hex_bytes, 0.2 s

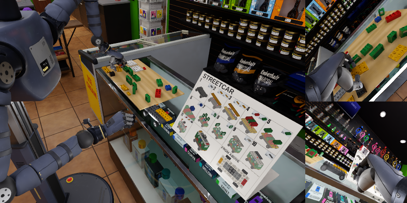R -79 601 696, 77 50 39, 45 -87 22, 0, tips 21 44 80, 17 48 125, 6 43 74, -10 40 66, -22 39 60. L -220 607 1232, 1 100 1, -96 2 -29, 15, tips 17 -25 107, 18 -67 109, 6 -44 69, -10 -41 61, -21 -40 55. Base. Camera 674, 0 58 82, 100 0 0

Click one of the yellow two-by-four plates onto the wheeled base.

800800800800800800FFF8008008008008008008008008008008008008008008008078037E67FE8039B6E15800800800800800800800800800800800800800800800800800800
